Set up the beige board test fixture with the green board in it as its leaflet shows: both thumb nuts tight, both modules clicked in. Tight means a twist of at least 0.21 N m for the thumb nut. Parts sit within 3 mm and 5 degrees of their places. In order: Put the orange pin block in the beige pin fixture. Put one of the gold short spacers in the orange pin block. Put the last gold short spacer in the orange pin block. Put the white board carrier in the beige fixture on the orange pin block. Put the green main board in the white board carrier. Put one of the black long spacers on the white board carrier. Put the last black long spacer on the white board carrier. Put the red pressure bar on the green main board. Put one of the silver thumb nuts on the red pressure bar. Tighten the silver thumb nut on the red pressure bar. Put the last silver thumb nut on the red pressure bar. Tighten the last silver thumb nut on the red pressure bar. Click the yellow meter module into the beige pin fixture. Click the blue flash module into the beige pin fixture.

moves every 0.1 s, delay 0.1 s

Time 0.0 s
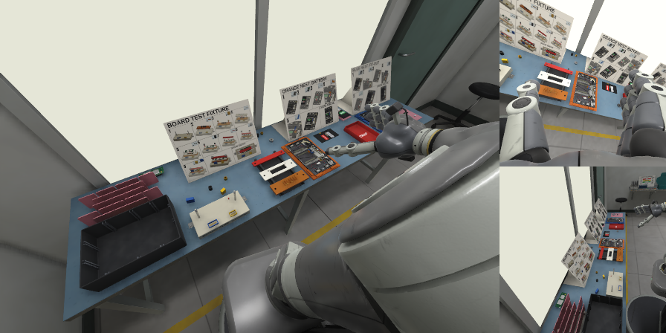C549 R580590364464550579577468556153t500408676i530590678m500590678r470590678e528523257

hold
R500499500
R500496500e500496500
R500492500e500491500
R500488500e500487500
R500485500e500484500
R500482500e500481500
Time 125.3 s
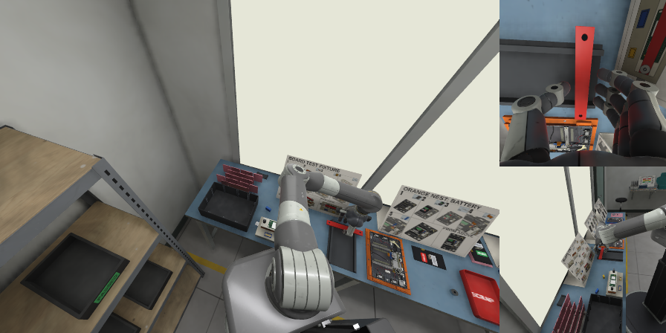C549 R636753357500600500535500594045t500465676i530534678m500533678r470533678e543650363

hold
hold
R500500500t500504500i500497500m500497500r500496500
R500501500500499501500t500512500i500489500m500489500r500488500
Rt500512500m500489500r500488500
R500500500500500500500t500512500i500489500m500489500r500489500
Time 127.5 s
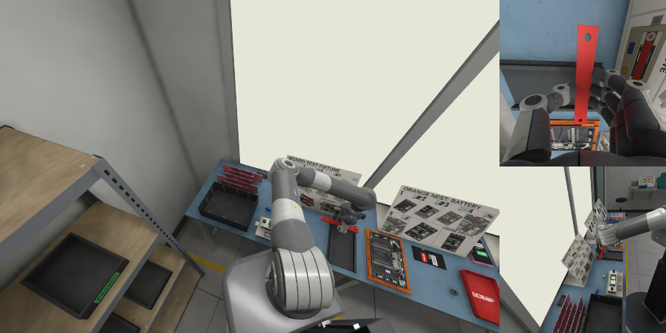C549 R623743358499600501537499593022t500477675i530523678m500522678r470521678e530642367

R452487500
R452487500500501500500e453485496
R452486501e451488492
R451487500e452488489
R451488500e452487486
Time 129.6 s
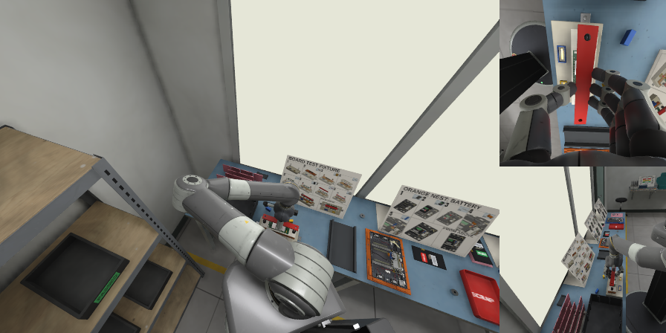C549 R541732355500600500534500594022t500477675i530523678m500522678r470521678e452626331

R500507498506498500500
R500507497
R500506499502499499500
R500507500
R500507500t500528487i500483494m500483494r500482493
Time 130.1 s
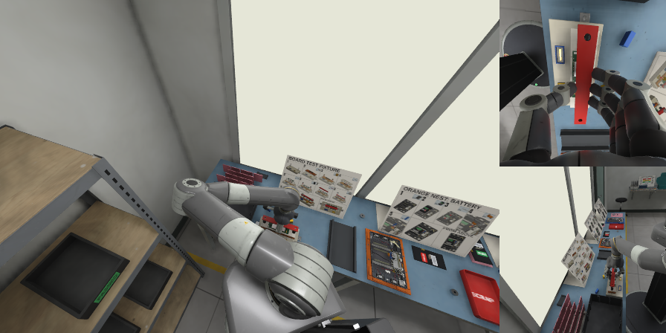C549 R541735355501600505532495595022t500477675i530523678m500522678r470521678e451629330

R500507500e500509498
R500509500
R500509500
R500508500
hold
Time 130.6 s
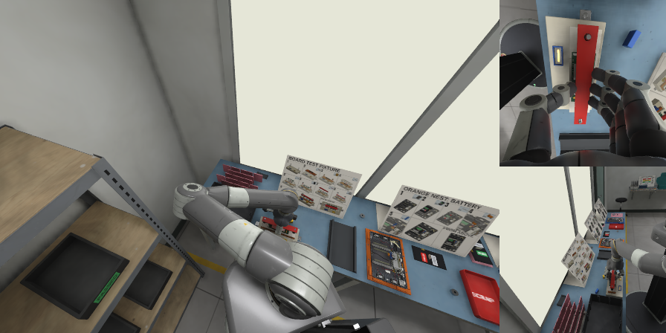C549 R541739355501600506532494595022t500477675i530523678m500522678r470521678e451633329

hold
hold
R500500500t500515495i500491497m500491497r500491497
R500501500t500501500i500499500m500499500r500500501
Rt500499500i500501500m500501500r500501500
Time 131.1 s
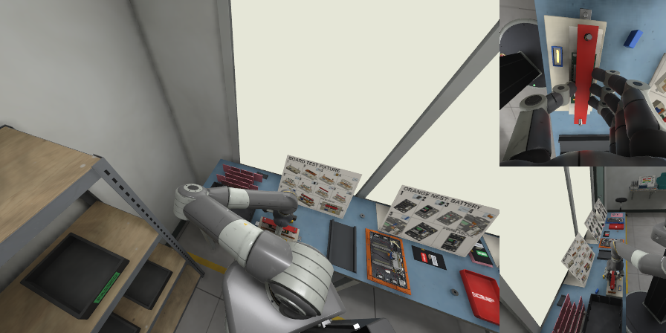C549 R540741355501600506532494595023t500477675i530523678m500522678r470522678e451634329

Rt500498500i500503500m500503500r500503500
Rt500497499i500503499m500504499r500504499
Rt500495500i500505500m500505500r500507500
Rt500495500r500505500
Ri500502500
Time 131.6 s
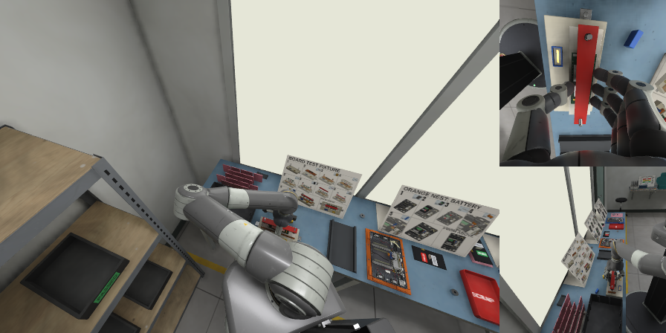C549 R540741355501600506532494595033t500472675i530528678m500528678r470528678e451634329

Ri500501500
Rt500498500
R500498500
R499489500
R495480502501499501500
R486474506503495503500
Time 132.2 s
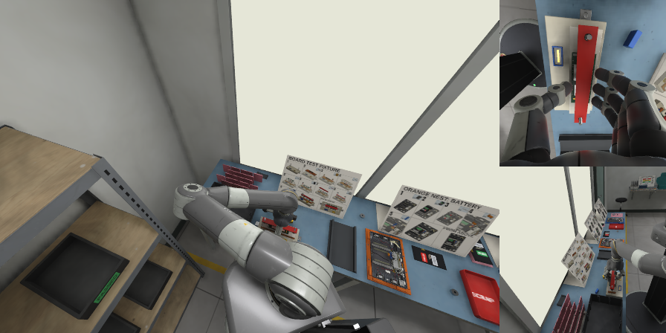C549 R540738355501600506532494595037t500468676i530529678m500529678r470529678e450632328

R476473509505492504500
R465480513507489504500e485480478
R458489515508487505500e482487473
R454495513508487505500
R453497512508488504500
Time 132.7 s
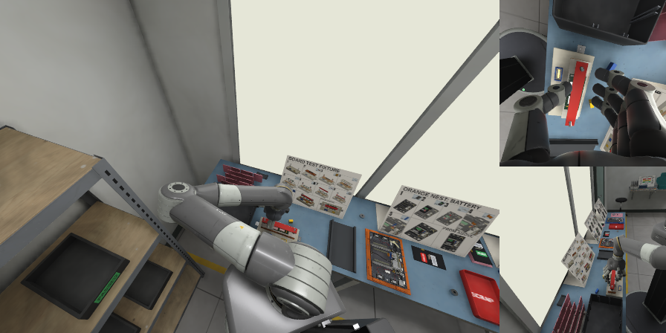C549 R525727361492598516516485598038t500468676i530529678m500529678r470529678e444621320

R453497510508488504500
R452498508508487503500
R452498507508487503500e487501462
R451498506508487503500
R452498504508486503500
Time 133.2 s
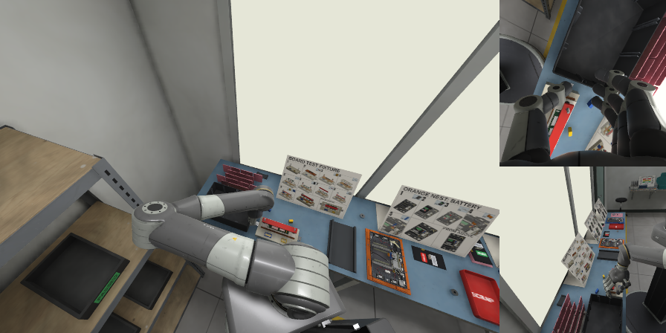C549 R498726366481594527494471596038t500468676i530529678m500529678r470529678e435618300

R452497504507485503500
R452497504507485503500
R452497504506486503500
R452496504506487503500
R453495504505488503500
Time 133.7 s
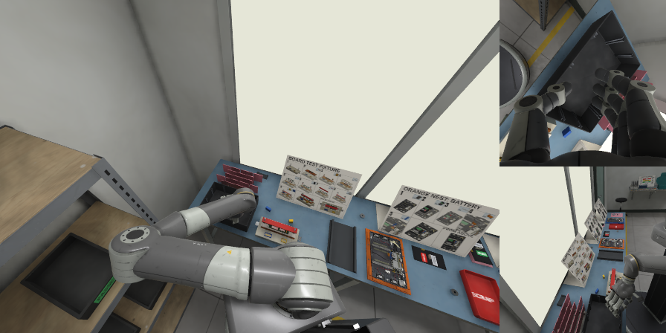C549 R470724369468589532470458586038t500468676i530529678m500529678r470529678e432616283

R456494504505490502500e499499480
R461494504504492502500e499499482
R471496503503494501500e500500489
R481497502502496501500e500500493
R490498501
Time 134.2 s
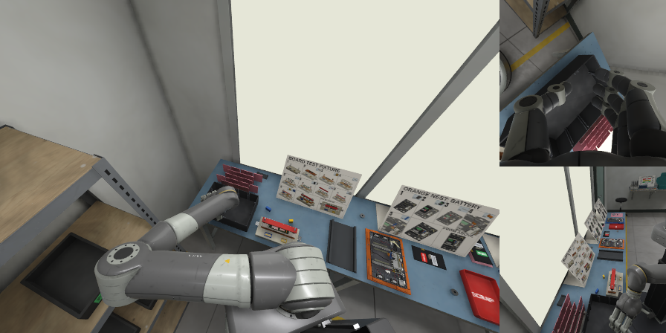C549 R447721371459585532456451575038t500468676i530529678m500529678r470529678e432615273

hold
R500499500
hold
hold
B495500494
B486500483
